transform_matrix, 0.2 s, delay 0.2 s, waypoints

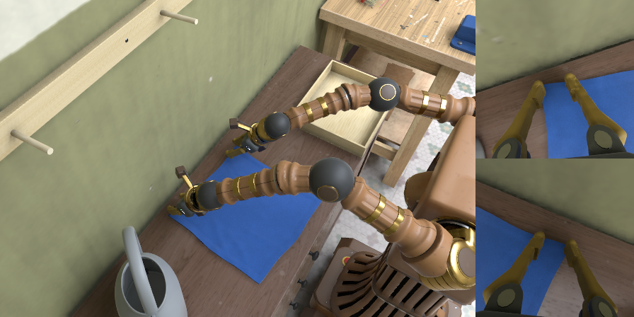R 668 98 36, 59 8 -80, 13 -99 0, 36. L 693 353 37, 60 -5 -80, -8 -100 0, 36. Camera 237 814 1106, 30 -52 -80, -85 -53 2
right matrix: 0.795 0.133 0.592 0.668 0.107 -0.991 0.078 0.098 0.597 0.002 -0.803 0.036; gripper: 0.036
left matrix: 0.799 -0.077 0.596 0.693 -0.060 -0.997 -0.049 0.353 0.598 0.003 -0.802 0.037; gripper: 0.036

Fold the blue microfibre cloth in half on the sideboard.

right matrix: 0.795 0.130 0.593 0.670 0.107 -0.992 0.073 0.099 0.597 0.005 -0.802 0.021
left matrix: 0.800 -0.079 0.595 0.693 -0.061 -0.997 -0.051 0.354 0.598 0.005 -0.802 0.020
